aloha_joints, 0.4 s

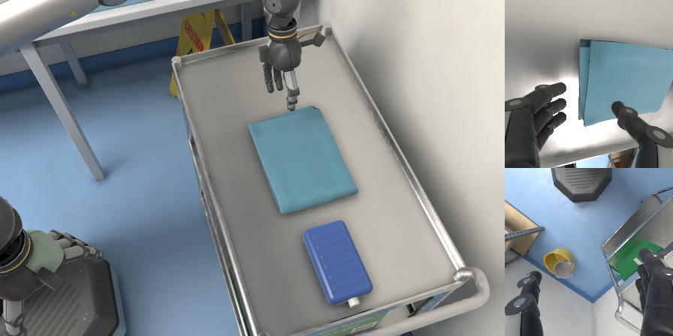R joints 139 3 -113 90 -71 49 85, 485 31 1114, 0 0 -100, 0 100 0, 126, tips 0 -75 145, 23 74 147, 0 74 147, -23 74 147. L joints 119 41 145 46 55 54 -47, 573 652 940, 18 -19 -97, 68 -68 26, 61, tips 0 40 145, 23 -38 146, 0 -38 146, -23 -38 146. Torso joints 670. Camera 844 -19 1812, -24 45 -86, 89 46 -1
[2.082, 0.721, 2.537, 0.807, 0.958, 0.949, -0.824, 0.48, 0.000, 0.040, 0.145, 0.023, -0.038, 0.146, 0.000, -0.038, 0.146, -0.023, -0.038, 0.146, 2.419, 0.046, -1.971, 1.563, -1.231, 0.848, 1.490, 1.00, 0.000, -0.075, 0.145, 0.023, 0.074, 0.147, 0.000, 0.074, 0.147, -0.023, 0.074, 0.147, 0.670]

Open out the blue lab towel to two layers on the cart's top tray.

[2.059, 0.524, 2.327, 1.076, 0.927, 0.570, -0.916, 0.48, 0.000, 0.040, 0.145, 0.023, -0.039, 0.146, 0.000, -0.039, 0.146, -0.023, -0.039, 0.146, 2.419, 0.044, -1.971, 1.561, -1.231, 0.849, 1.489, 1.00, 0.000, -0.075, 0.145, 0.023, 0.074, 0.147, 0.000, 0.074, 0.147, -0.023, 0.074, 0.147, 0.670]
